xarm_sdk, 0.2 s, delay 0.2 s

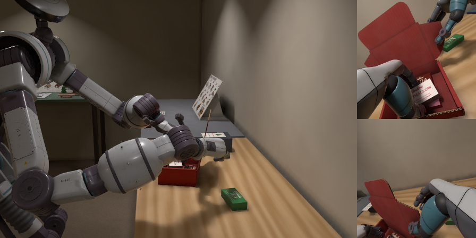R 746 -304 140, 1 82 -58, 100 -1 1, 45, tips 21 25 153, 30 90 154, 6 90 154. L 645 -154 67, 0 -3 -100, -100 2 0, 46, tips 22 -22 153, 30 -88 155, 7 -88 154. Base. Camera 498 -1501 566, 11 97 -23, 99 -12 0
right.set_servo_cartesian([746.1, -304.4, 140.3, 179.4, -54.9, 89.8])
right.set_gripper_position(320)
right.move_thumb(21.5, 24.9, 153.3)
right.move_index(30.1, 90.4, 154.5)
right.move_middle(5.7, 89.9, 154.0)
left.set_servo_cartesian([644.9, -153.8, 66.6, 179.9, -1.8, -91.3])
left.set_gripper_position(328)
left.move_thumb(21.5, -21.5, 153.3)
left.move_index(29.9, -87.6, 154.7)
left.move_middle(6.5, -88.1, 154.1)
base.move(0.0, 0.0, 0.0)

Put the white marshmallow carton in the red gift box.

right.set_servo_cartesian([763.6, -343.2, 144.5, 179.3, -54.8, 96.4])
right.set_gripper_position(305)
right.move_thumb(21.9, 27.2, 152.6)
right.move_middle(5.8, 90.1, 153.9)
left.set_servo_cartesian([644.1, -154.0, 66.9, 180.0, -1.9, -91.4])
left.set_gripper_position(224)
left.move_thumb(22.5, -39.9, 150.4)
left.move_index(29.6, -76.2, 152.3)
left.move_middle(6.8, -81.1, 151.8)
